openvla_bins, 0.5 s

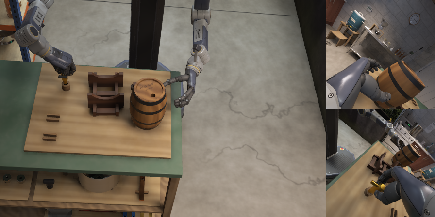R -397 -148 1838, -9 59 81, 100 5 8, 16, tips 16 29 124, 23 59 125, 7 61 125, -10 42 56, -22 42 51. L 32 -62 1816, -87 43 -24, -49 -73 48, 79, tips 15 0 124, 21 -94 125, 4 -94 125, -12 -95 122, -27 -93 108. Base. Camera 1543, 9 -59 -80

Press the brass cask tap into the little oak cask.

131 116 110 128 128 128 5 128 128 128 128 128 128 128 128 128 128 128 128 128 128 128 128 128 128 128 128 128 211 128 128 128 128 128 128 128 128 128 128 128 128 128 128 128 128 128 128
